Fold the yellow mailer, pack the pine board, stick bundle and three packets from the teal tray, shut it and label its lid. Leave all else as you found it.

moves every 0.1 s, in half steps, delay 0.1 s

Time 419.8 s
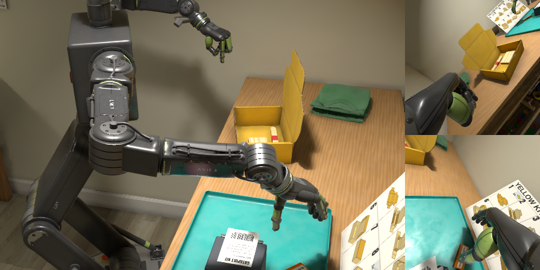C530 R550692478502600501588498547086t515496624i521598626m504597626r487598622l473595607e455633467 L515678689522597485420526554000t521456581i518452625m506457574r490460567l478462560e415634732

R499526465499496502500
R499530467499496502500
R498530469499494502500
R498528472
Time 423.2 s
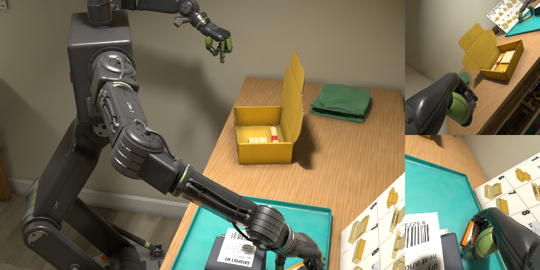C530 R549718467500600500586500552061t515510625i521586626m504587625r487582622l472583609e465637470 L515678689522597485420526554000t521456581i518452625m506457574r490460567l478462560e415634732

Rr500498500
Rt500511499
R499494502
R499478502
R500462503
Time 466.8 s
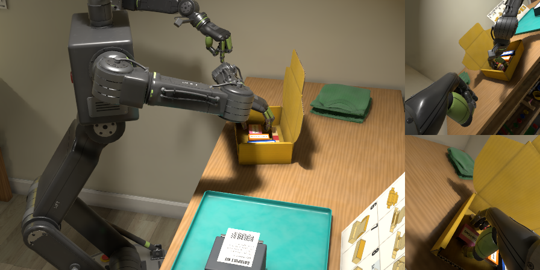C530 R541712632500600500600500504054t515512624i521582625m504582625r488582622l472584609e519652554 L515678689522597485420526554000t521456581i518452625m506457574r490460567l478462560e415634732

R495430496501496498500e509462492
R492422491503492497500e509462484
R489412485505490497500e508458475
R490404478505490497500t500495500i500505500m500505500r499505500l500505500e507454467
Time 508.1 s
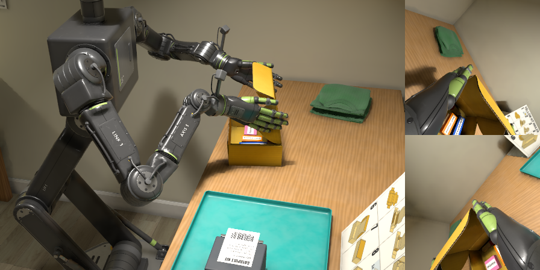C530 R541673599552509585577538448030t555604574i527643597m505654602r483645597l461624584e459691514 L543673629541510409417463459030t555396575i527357597m504347602r483357600l460376584e458679720

R498500514 L494496479r500497496l500502502
R497500513l499498502 L496496480r500498497l500503504
R497500513 L496496480r499499498l500503503
R498500514t499501500r499496505l499498503 L496498483r499500499l500502501
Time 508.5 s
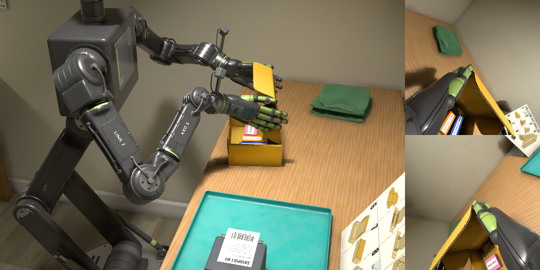C530 R541673601553510584576537447030t555604574i527643597m505654602r483648593l461624584e460692516 L543673627542511410417463458030t555396575i527357597m504347602r483354596l460377585e460682717

Rl499498503 L496496486r499503503l500502502
Rt500500501r498495506l499497503 Lr499504503l500501501
Rr498494507l499496504 Lr499504503
Rt501499501r498494508 Lr499505503
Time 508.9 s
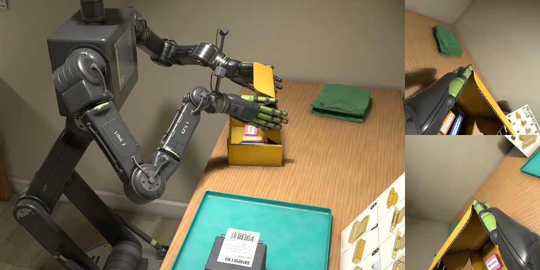C530 R541673601554511584576536446029t556604574i527643597m505654601r483648593l460622586e460692517 L543673626542511410417464457030t555396575i527357597m504347602r483353595l460377584e460682717

R496498510t501499501r498493508l499498502
Rr498493509l499499501 Lr498503501
Rm499499500r497493508 Lr498501500l501502503
Rr497493508 Lr498503502
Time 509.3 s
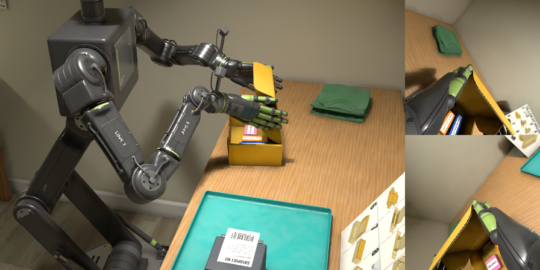C530 R541673601554511584576537446029t557604574i527643597m504653602r483648594l460622586e461692517 L543673626542511410417463457029t555396574i527357597m504346601r482352591l460376584e460682717

Rr497492509 Lr499504504l501503503
Rr497491510 Ll501502502
Rt499501500m501500500r497492508 Lm500501501r499505506
Rr497490509l501500500 Lr499505507l501502502
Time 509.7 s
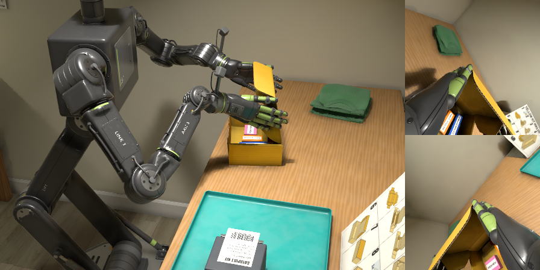C530 R542673601554511583576536446030t557603575i527643597m504653601r483646596l459622586e461692517 L543673626542511410417463457029t556396574i527357597m504346601r482352591l460377584e460682717

Rt500500499r497492507 Lr499505508
Rt501500500r497491508 Lm500501501r499506508l501503503
Rt499500500r497493505 Lr499506508
Rt499500500r497493506 Lr499506508l501502503
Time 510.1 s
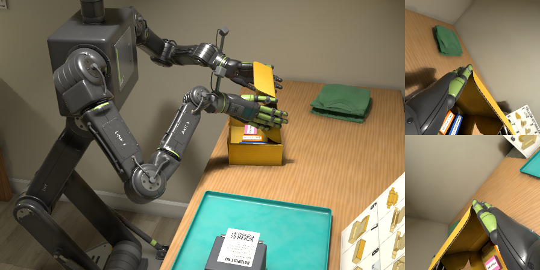C530 R542673601554511583576536446029t556604574i527643597m505653602r482647596l460623585e461692517 L543673626542511410417464457029t556396574i527357597m504347602r482352592l460378585e460682717

R491502511505494497500r497495503l500500499 L491502489495504496500t500501502r499507509
R485508508505496491500 L485508490497504492500
R482510508505496488500t501500500r497491508l501500500 L482510490496504489500r498507509
R483512507505496488500t502499500r497493508l500501500 L482512490495504488500t501501501r498508509
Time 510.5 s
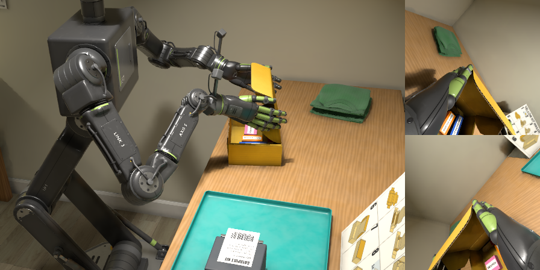C530 R540674602554508584578531446029t556604574i527643597m505653602r482647593l460623584e457694517 L541674626543509410416468457030t556396575i527357597m504347602r483352594l461378586e456685716

R483512507505496488500r497492508l500499502 L485512490495506488500r498509510
R483512507505496488500t499500501r497492509 L485512490495506488500r497510511
R483512507505496488500t502499501l500498502e460526513 L485512490495504488500r497511512
R482510508505496488500r496492510l500498502e457528519 L485510490494504489500l499501501
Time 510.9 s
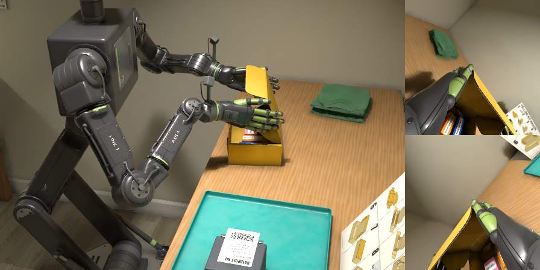C530 R537677602555503584581522446030t558603574i527643597m505653602r483647594l460624584e450698518 L539677627544504410413478457030t557397575i527357597m504347602r483353596l461378586e449689714

R482512508505496488500t498501501l500498502e461524514 L482510490494506489500
R483512507505496488500r496491510 L482512490495506488500t499500500
R488510508505496491500t496501501l500498502 L486510488494506492500r496510511l499501500
Rt499500500r496490510l500498502 L492504488t498500500r496510511
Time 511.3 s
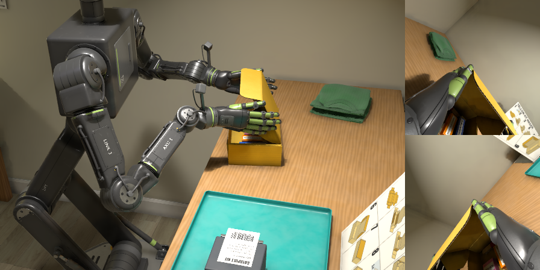C530 R534679602555499583582515445029t556604575i527643597m505653602r483646595l460623585e443702520 L536678627544500410411485457030t556397575i527357597m504347602r483353595l460378586e442693711

Rt498501500 L496502489494506500500r496510510
R498500509506494502500t498501500r496490510l500498503 Lr496511512l500502502
Rr496490510l500498503 Lr496512512l500502502
Rt499500500l500498502 Lt502501500r496510510
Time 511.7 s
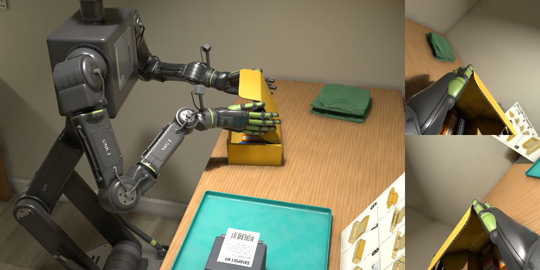C530 R534679602555499583582515445029t555604574i527643597m505653602r483646596l460623586e443702521 L536679627544500410411486457030t556397574i527357597m504347602r483353596l460378585e442694711

R495504509505494497500r496490511 L494504489493506499500r496512512
R489508509505494494500r496489511l500499501e474514515 L489508488492506493500t502501500r496510510
R487510510505494491500e463520521 L485510487495508490500t503501500r496511511
R487512510506494490500e462520523 L484512488495508490500t497498500r496512511
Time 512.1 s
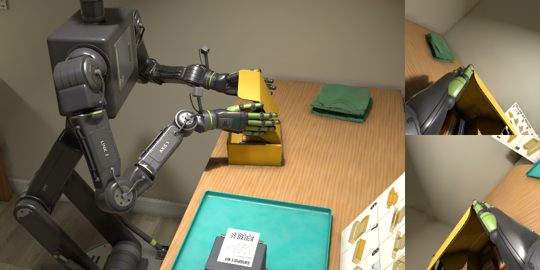C530 R533680602555497583583510445029t554604574i527643597m505653602r483646596l460622586e438705523 L535680627543497410410490457031t557397574i527357597m504347602r482353596l460378585e437696709

R488512511506494490500t501500500r496489511e462518525 L486512488492506491500
R488512511505492488500e461518530 L485512487492506491500r496513512l500501502
R488512511505492488500r496488511l500499501e460516534 L485512487495506490500r496514513
R488514511505494491500r496488512e461516535 L486514488495506490500
